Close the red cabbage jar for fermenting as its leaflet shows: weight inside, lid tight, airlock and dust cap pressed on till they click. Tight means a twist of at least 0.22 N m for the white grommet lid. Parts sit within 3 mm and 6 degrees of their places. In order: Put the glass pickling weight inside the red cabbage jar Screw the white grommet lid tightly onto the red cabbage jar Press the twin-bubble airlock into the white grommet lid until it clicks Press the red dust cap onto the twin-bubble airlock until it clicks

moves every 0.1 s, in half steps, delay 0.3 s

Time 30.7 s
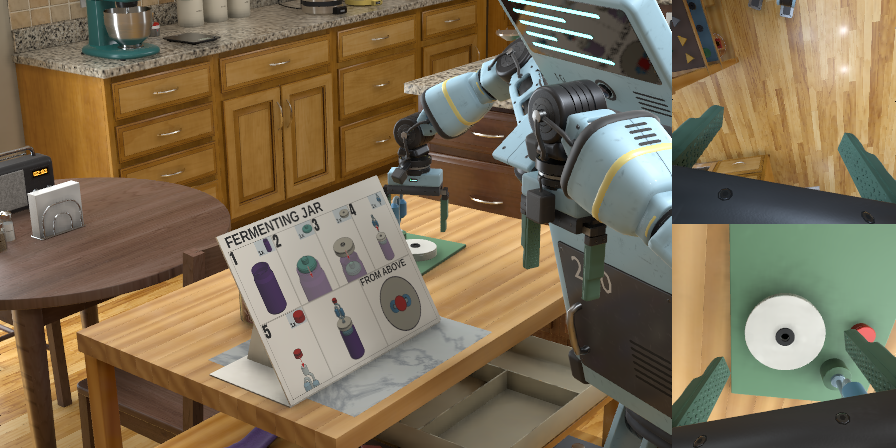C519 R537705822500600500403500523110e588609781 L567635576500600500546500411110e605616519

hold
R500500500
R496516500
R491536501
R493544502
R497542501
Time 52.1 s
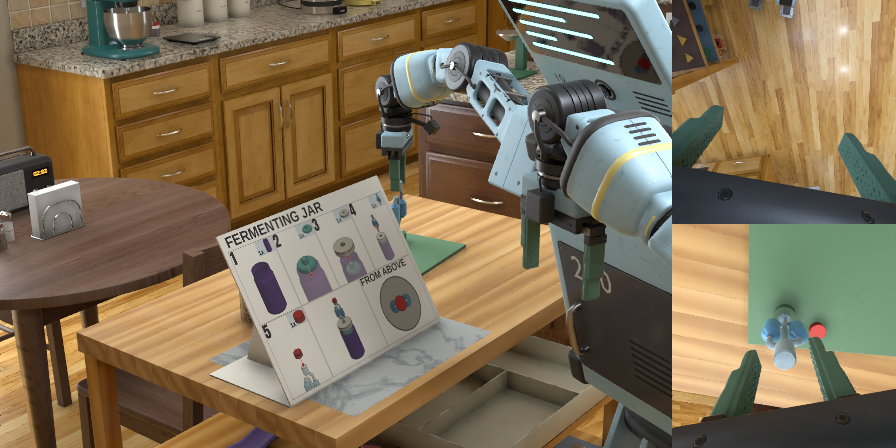C519 R528686842500600500474500403047e563609777 L566635576500600500546500411110e605616519

R500500500500500500460
R500500500500500500463
hold
hold
hold
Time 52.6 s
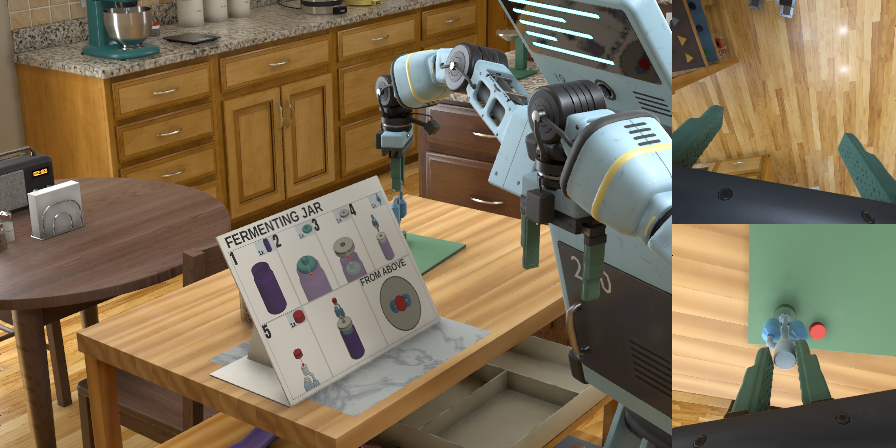C519 R528686842500600500474500403019e563609777 L566635576500600500546500411110e605616519

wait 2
R501484498
R501468498
R502456501
R500454500
R501464498
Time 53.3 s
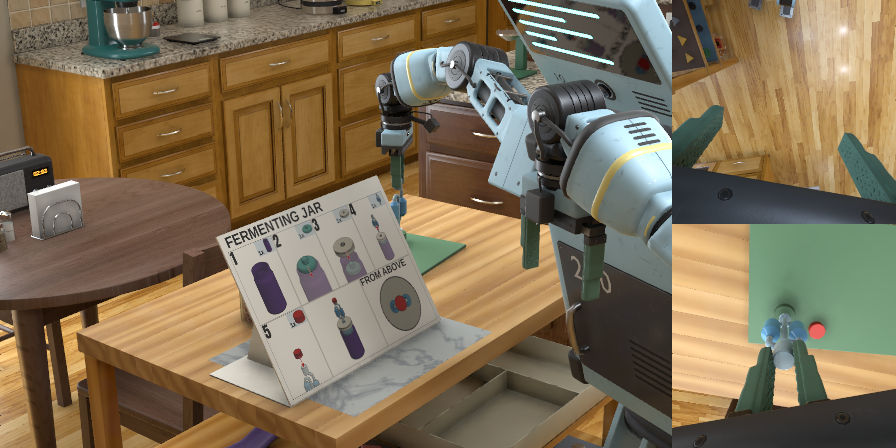C519 R528684842500600500474500403019e563608777 L566635576500600500546500411110e605616519

R500476500
R498490499
hold
hold
